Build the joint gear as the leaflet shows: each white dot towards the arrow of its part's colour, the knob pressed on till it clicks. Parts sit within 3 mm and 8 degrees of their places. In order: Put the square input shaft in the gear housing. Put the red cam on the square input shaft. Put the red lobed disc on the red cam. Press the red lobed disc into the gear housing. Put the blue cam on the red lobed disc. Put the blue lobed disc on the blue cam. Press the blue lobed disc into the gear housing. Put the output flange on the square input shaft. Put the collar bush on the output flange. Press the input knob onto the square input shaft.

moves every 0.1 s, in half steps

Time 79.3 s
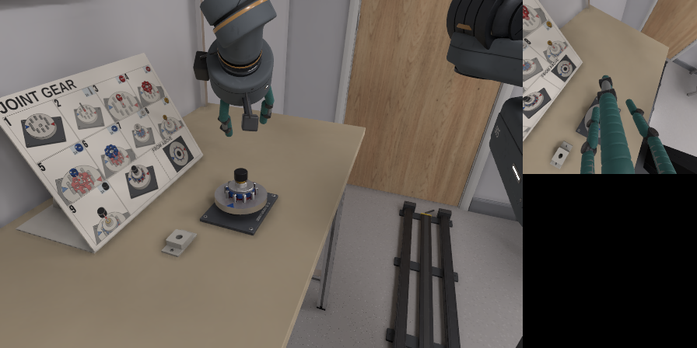C530 R491564423498571570561445557070e529465377

hold
hold
hold
hold
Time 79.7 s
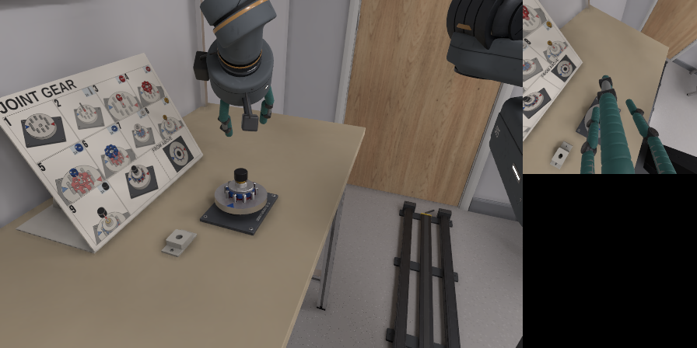C530 R491564423498571570561445557070e529465377

hold
hold
hold
hold
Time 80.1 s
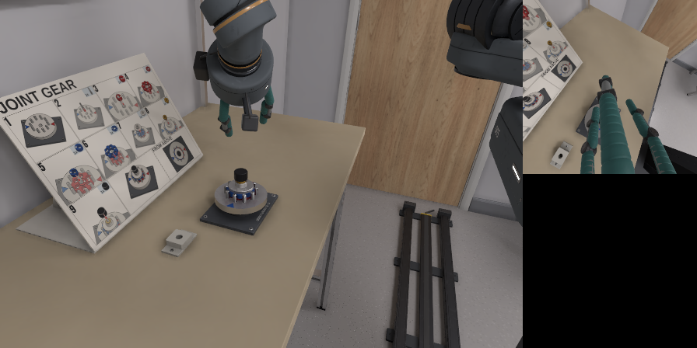C530 R491564423498571570561445557070e529465377

done
